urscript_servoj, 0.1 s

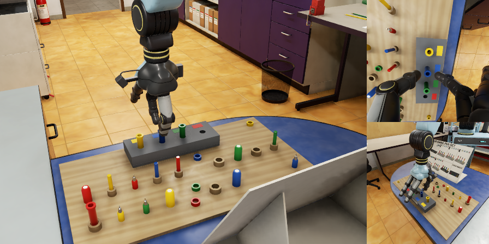R joints 19 47 -7 96 9 34 7, 723 -295 108, 5 -3 -100, 79 -61 6, 32, tips 0 -29 176, 30 125 157, 0 26 178, -30 123 158. Torso joints 530. Camera 254 378 566, 44 -75 -49, -87 -49 -3
servoj([0.3230, 0.8248, -0.1303, 1.6707, 0.1590, 0.5931, 0.1152])
rq_move(202)
set_thumb([0.000, -0.029, 0.176])
set_index([0.030, 0.125, 0.157])
set_middle([0.000, 0.026, 0.178])
set_ring([-0.030, 0.123, 0.158])
set_torso([0.530])

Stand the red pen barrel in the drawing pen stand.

servoj([0.2906, 0.7773, -0.1178, 1.7184, 0.1348, 0.5951, 0.0899])
rq_move(201)
set_thumb([0.000, -0.030, 0.176])
set_index([0.030, 0.124, 0.157])
set_middle([0.000, 0.027, 0.178])
set_ring([-0.030, 0.125, 0.157])
